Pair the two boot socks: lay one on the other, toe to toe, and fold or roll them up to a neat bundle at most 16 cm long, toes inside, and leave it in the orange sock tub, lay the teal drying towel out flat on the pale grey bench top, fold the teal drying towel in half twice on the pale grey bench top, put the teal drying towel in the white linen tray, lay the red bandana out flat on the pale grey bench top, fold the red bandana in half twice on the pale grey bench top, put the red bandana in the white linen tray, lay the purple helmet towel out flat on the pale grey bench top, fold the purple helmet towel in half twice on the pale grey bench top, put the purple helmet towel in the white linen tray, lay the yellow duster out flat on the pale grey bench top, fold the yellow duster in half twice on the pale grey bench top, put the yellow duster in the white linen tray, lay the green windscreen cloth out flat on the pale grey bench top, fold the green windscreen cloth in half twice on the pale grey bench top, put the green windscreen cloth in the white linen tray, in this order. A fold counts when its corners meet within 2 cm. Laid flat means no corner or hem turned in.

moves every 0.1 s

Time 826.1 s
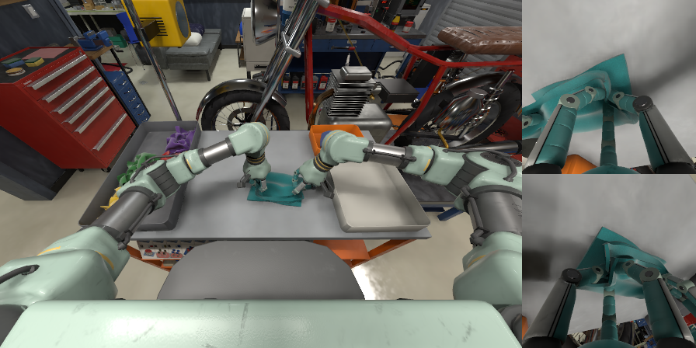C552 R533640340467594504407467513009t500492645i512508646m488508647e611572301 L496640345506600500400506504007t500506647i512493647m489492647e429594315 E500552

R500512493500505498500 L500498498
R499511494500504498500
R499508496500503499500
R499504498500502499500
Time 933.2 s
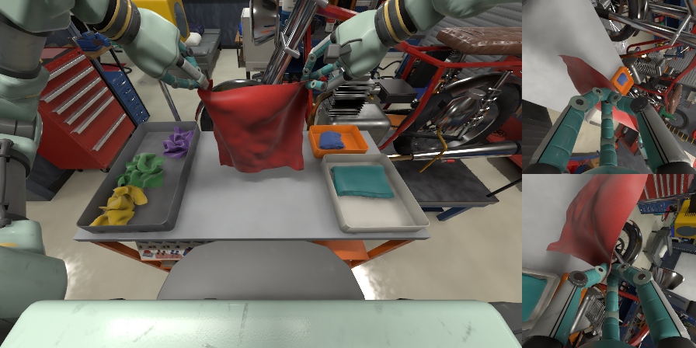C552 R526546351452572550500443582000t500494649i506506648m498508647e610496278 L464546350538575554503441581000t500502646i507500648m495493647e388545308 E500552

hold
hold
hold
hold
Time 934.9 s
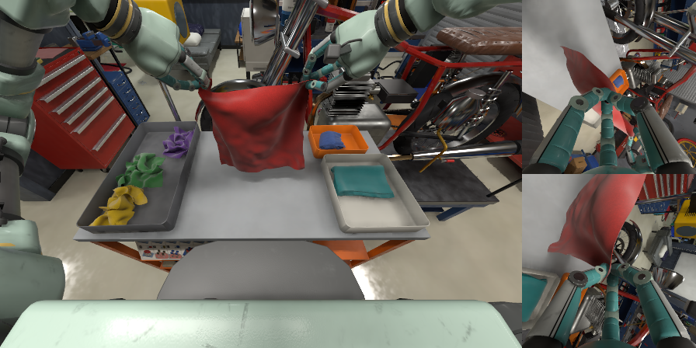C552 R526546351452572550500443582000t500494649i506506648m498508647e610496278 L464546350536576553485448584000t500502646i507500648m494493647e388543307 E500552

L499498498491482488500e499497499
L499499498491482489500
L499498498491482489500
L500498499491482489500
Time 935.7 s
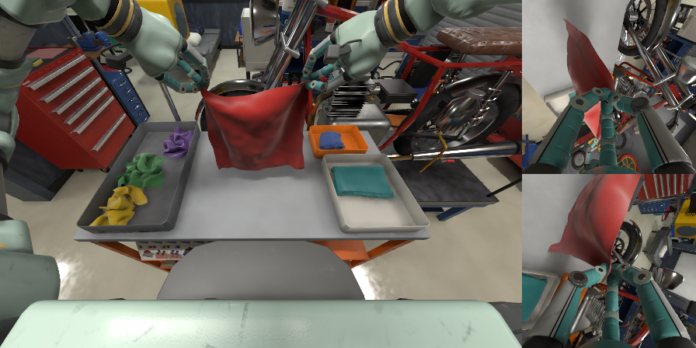C552 R526546351452572550500443582000t500494649i506506648m498508647e610496278 L464546350535577553441474577000t500502646i507500648m494493647e386538305 E500552

L499499498491482489500
L500499498491482489500
L500498498491482489500
L500498499491482488500
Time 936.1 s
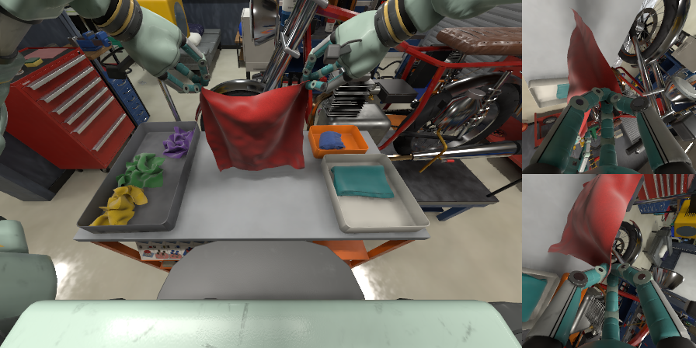C552 R526546351452572550500443582000t500494649i506506648m498508647e610496278 L464546350534578552424490564000t500502646i507500648m494493647e385536304 E500552

L500498499492482488500
L500499499492481488500
L500499498492481488500
L500499498492481488500
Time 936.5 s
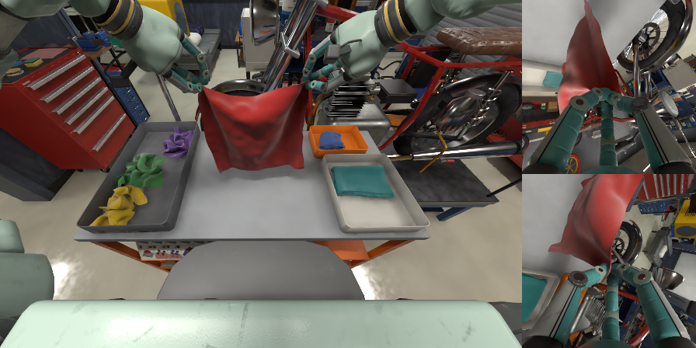C552 R526546351452572550500443582000t500494649i506506648m498508647e610496278 L464546351534579552412507547000t500502646i507500648m494493647e384534303 E500552

L499498498492482488500
L499498499492482489500
L499498499492482489500
L499498499492482488500e501499500
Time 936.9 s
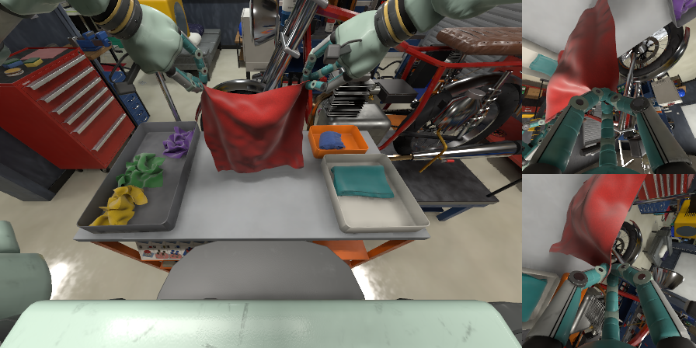C552 R526546351452572550500443582000t500494649i506506648m498508647e610496278 L463546351533579551407520530000t500502646i507500648m494493647e384531302 E500552

L500499498492482488500
L500499498492482488500
L500499498492482488500
L500498499492482488500
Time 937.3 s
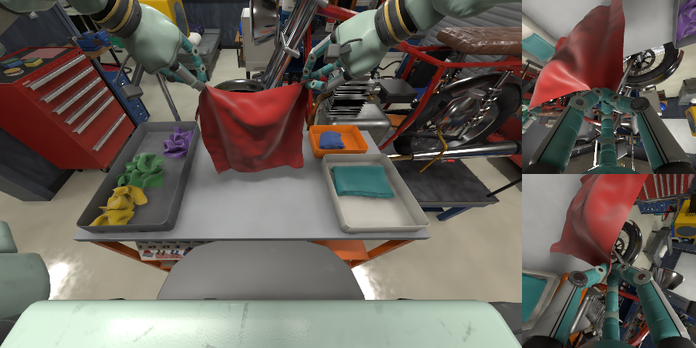C552 R526546351452572550500443582000t500494649i506506648m498508647e610496278 L463546351534579551407536505000t500502646i507500648m494493647e383530301 E500552

L499498499492482488500
L500498499492481488500
L499499499492481489500
L500499499492482489500
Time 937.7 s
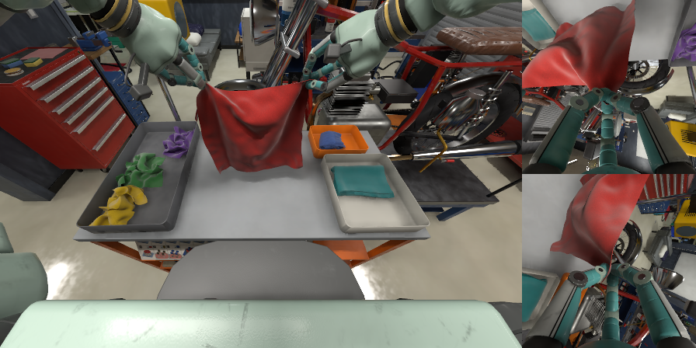C552 R526546351452572550500443582000t500494649i506506648m498508647e610496278 L463546351533580551414547482000t500502646i507499648m494493647e383529300 E500552

L500498499493485490500
L500499499495489492500
L499499498497493495500
hold
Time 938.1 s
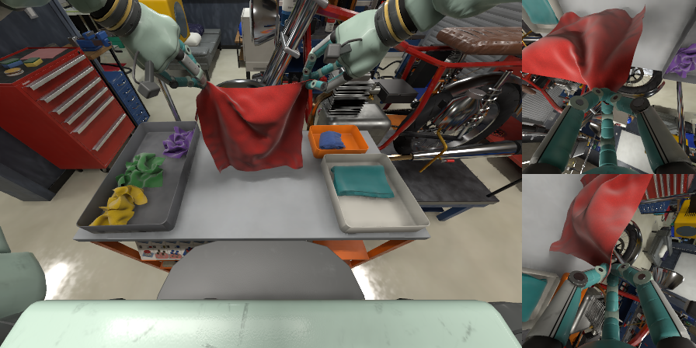C552 R526546351452572550500443582000t500494649i506506648m498508647e610496278 L462546351534580550422554467000t500502646i507499648m494493647e382527299 E500552

L500498498
hold
hold
hold
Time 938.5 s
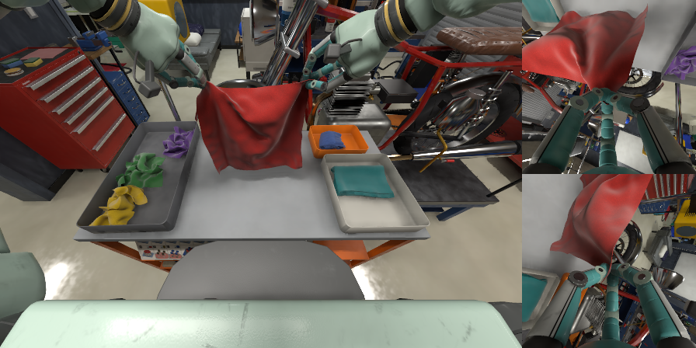C552 R526546351453572550500443582000t500494649i507506648m498508647e610496278 L462546351534580550423554466000t500502646i507499648m494493647e382527299 E500552

hold
hold
L501499499
hold
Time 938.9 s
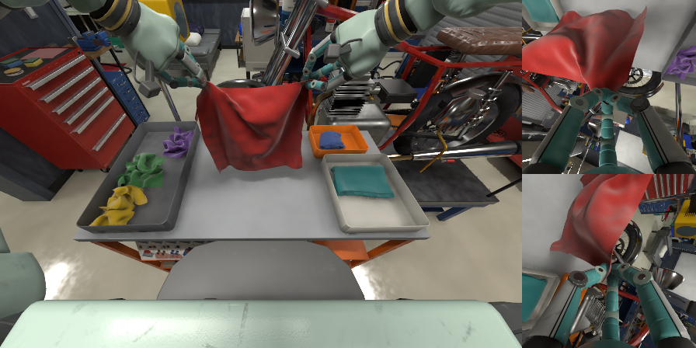C552 R526546351452572550500443582000t500494649i507506648m498508647e610496278 L463546351534580550423554466000t500502646i507499648m494493647e382527299 E500552

hold
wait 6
R501500507502500499500 L499499507502500501500
R502500516503501499500 L499499517504501501500
R503502530506501498500 L498500531507502501500
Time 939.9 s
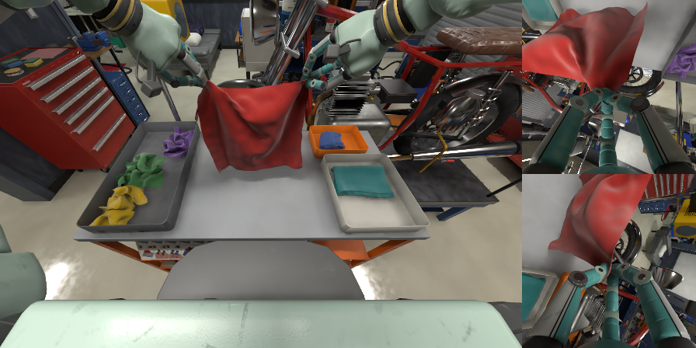C552 R527546353453572552500442581000t500494649i507506648m498508647e609497279 L462546353533579551423554467000t500502646i507499648m494493647e383528300 E500552

R503503540507502498500 L497502541509502500500
R503504547508502498500 L496503547511502501500
R502504549509502498500 L496504549511502501500
R502504549509502498500 L496503549512502501500
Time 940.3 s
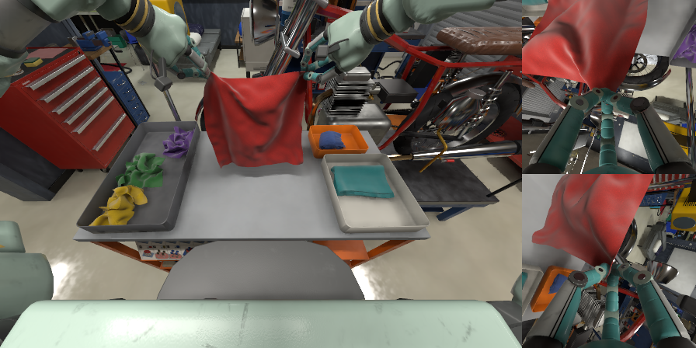C552 R528548367456568558500435576000t500494649i507506648m498508647e606499286 L462547368534574558421556475000t500502646i507499648m494493647e386534304 E500552

R502504549510502498500e482510526 L498504548512502501500
R502504549509503498500 L499505548512502501500
R503504549509503498500 L499506548512502501500
R502505549509503498500 L498507549512503501500
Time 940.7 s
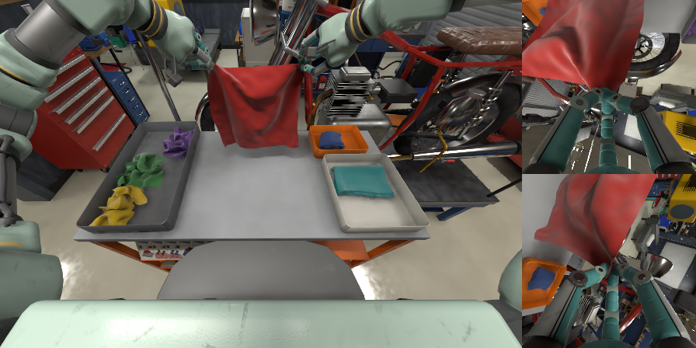C552 R529549384459564565500428570000t500494649i507506648m498508647e600502294 L461548384535566566420558484000t500502646i507499648m494493647e390541308 E500552

R502505549510502498500 L498507549512502501500
R501505548510502498500 L498507549512502501500
R501505548510501499500 L499507548512501500500
R501505548510501500500e478523528 L499506548512501500500
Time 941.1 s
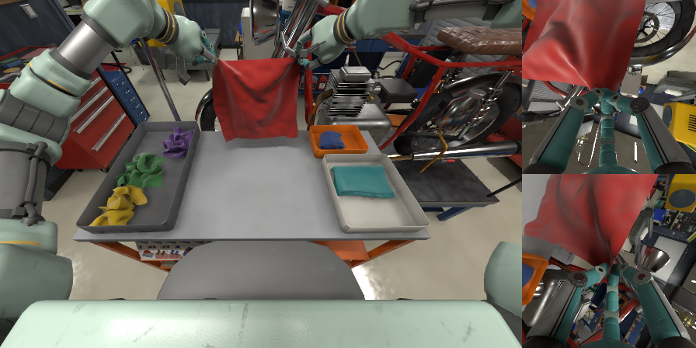C552 R529551400462557572500422562000t500494649i507506648m498508647e595508302 L461551401536558573419559493000t500502646i507499648m494493647e395548312 E500552

R500504548510501500500e477526528 L500505548511500500500
R499504548510501500500e475529528 L499504548510500500500
R498504548510500500500e474535529 L499504547510500500500
R499505548510500500500 L499505547510500500500
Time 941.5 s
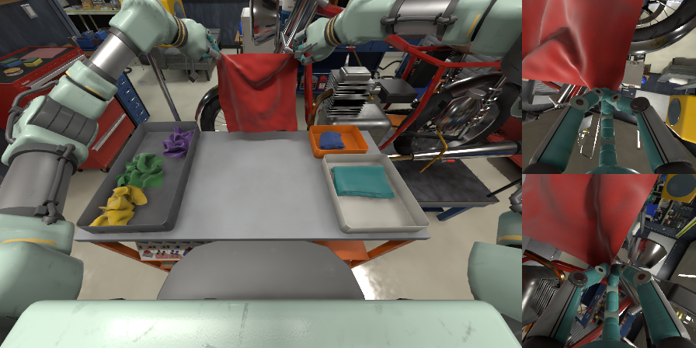C552 R529553417462550578500416554000t500494649i507506648m498508647e588516310 L460552417537550579419559500000t500502646i507500648m495493647e403553317 E500552

R500505548510500500500 L499505547510500500500
R500506548511500500500 L499505548510499500500
R500509547511500501500 L499507547511499500500
R500513544513501501500 L500512544513499500500
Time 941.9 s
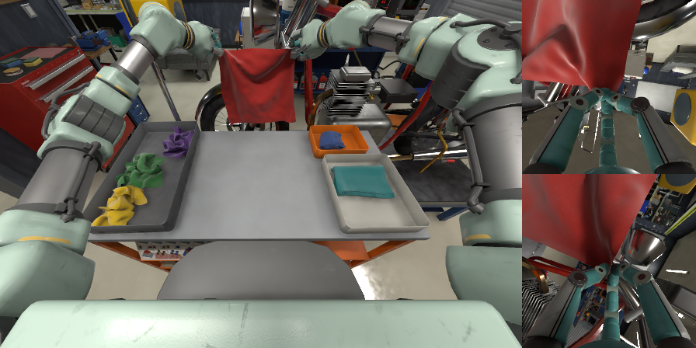C552 R529555433461541583499410544000t500494649i507506648m498508647e578530319 L460555433537541583419559507000t500502646i507500648m495493647e414554321 E500552

R500518540514501501500 L501517539514500500500
R500529528513501500500 L500527528513499500500
R500539514509501500500 L500536516510499500500
R501548503506501500500 L500544506
